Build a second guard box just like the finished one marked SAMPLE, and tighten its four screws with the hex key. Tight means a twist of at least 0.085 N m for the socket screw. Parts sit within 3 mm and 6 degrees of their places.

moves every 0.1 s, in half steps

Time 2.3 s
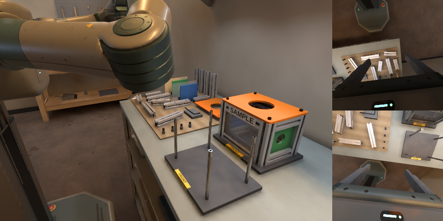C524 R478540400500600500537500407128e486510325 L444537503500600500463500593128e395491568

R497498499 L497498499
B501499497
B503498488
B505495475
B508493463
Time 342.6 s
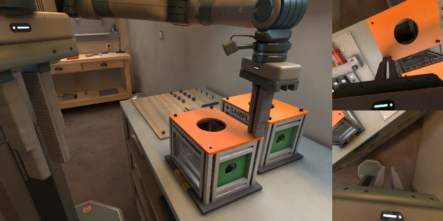C524 R460540292500600500469500405020e403489232 L550562345500600500482500598008e510487421

L500498504502634499500
L500496504502634499500
L500496504500626500500
L500496504500588500500
L500496504499546498500
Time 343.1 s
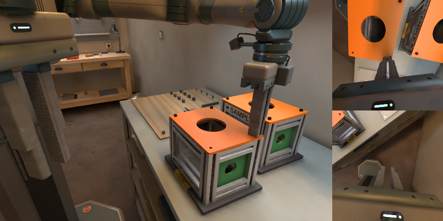C524 R460540292500600500469500405020e403489232 L550563345500600500577500564008e510486421

hold
hold
hold
L500496504500452500514
L500496504500406500509
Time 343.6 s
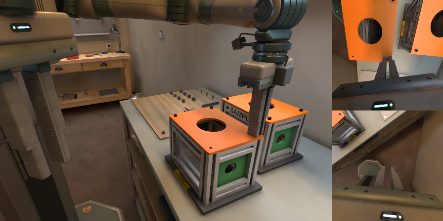C524 R460540292500600500469500405020e403489232 L550563345500600500580500560009e510486421

L497496503500376500500
L496498502500368500500
L496498502500366500500
L496498502500366500500
L499498503500366500500
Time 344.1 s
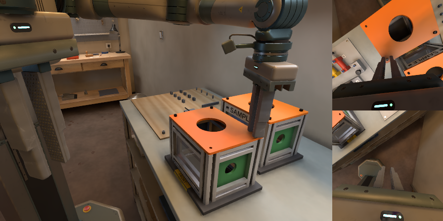C524 R460540292500600500469500405020e403489232 L550562346500600500488500599017e510486421

L499498503500366500500
L499498503500366500500
L497498503499366498500
L497498503499368498500
L497498503499368498500
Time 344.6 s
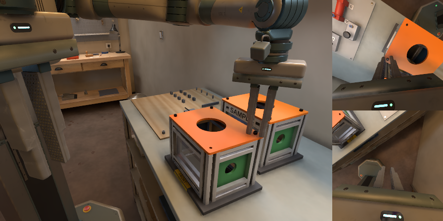C524 R460540292500600500469500405020e403489232 L550562345500600501414500550017e510487421

L497498503498366501500
L497498503498366501500
L499498503500366500500
L499498503500366500500
L499498503500366500500
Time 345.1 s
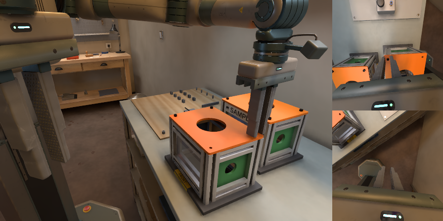C524 R460540292500600500469500405020e403489232 L550562345500600500418500443017e510488421

L497498503500366500500e496518491
L497498503500366500500
L497498503499366498500
L499498503499366498500
L497498503500366500500
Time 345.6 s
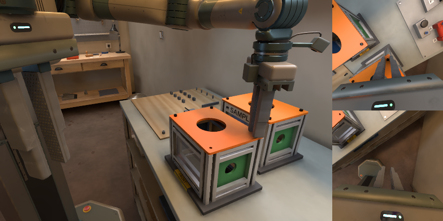C524 R460540292500600500469500405020e403489232 L550562345500600500496500400017e510491421

L497498503500366500500
L497498503500366500500
L499498503500368500500
L499498503500368500500
L499498503500366500500
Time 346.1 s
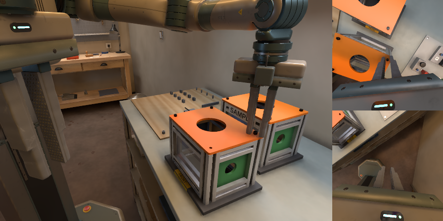C524 R460540292500600500469500405020e403489232 L550562345500600500583500445017e509492421

L497498503500372500500
L497498503500408500500
L496498502500458500483
L496498502500528500500
L499498503500584500500
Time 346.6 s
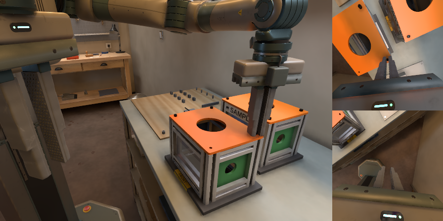C524 R460540293500600500469500405020e403489232 L550562345500600500600500506009e509493420

L499498503500620500500
L499498503500632500500
L499498503500634500500
L497498503500634500500
L497498503500634500500
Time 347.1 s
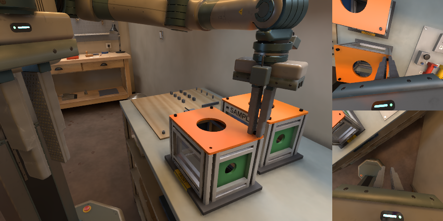C524 R460540292500600500469500405020e403489232 L550562345500600500561500421009e509491420

L497498503500634500500
L497498503500634500500
L499498503500634500500
L497498503500634500500
L497498503500634500500
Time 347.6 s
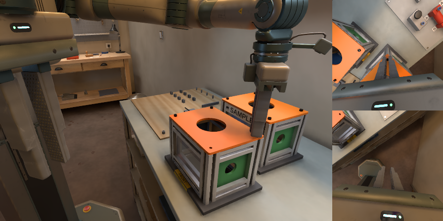C524 R460540292500600500469500405020e403489232 L550562345500600500473500404009e510490421

L500498504500636500500
L500498504500636500500
L500498504500634500500
L500498504500634500500
L500498504500634500500
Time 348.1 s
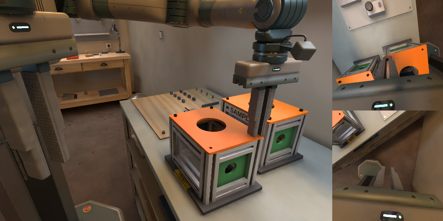C524 R460540292500600500469500405020e403489232 L550562345500600500401500484009e510488421

L500498504500634500500
L500498504500634500500
L500498504500634500500
L500498504502634499500
L500498504502634499500
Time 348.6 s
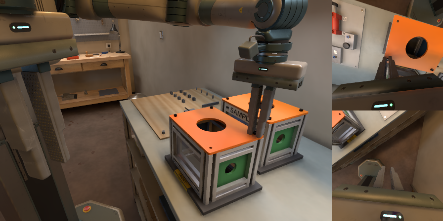C524 R460540292500600500469500405020e403489232 L550562345500600500436500577009e510487421

L500498504500634500500
L500498504500634500500
L500498504500634500500
L500498504499636498500
L500498504499636498500
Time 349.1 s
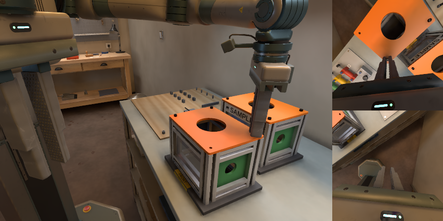C524 R460540292500600500469500405020e403489232 L550563345500600500533500594009e510487421

L500496504499628498500
L500496504500588500500
L500496504500544500500
hold
hold
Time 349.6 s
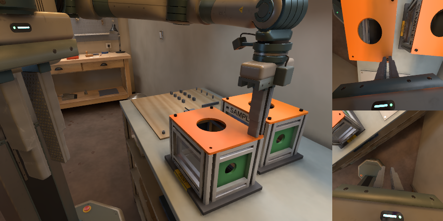C524 R460540292500600500469500405020e403489232 L550563345500600500581500559009e510486421

hold
L499496503499454498514
L499496503499408498508
L499498503500376500500
L497498503500368500500
